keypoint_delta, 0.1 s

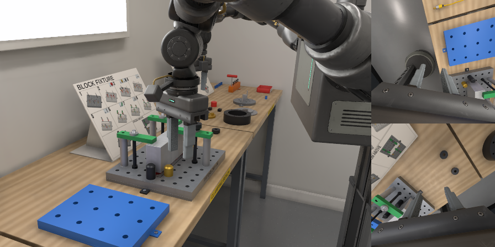R 54 295 1343, 0 100 0, 78 0 62, 55. L -4 273 652, 0 100 0, -64 0 76, 39. Base. Camera 514, 1 32 95, 100 -3 0

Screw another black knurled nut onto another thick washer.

R501510558513499488485499515 L500500500 B500500500
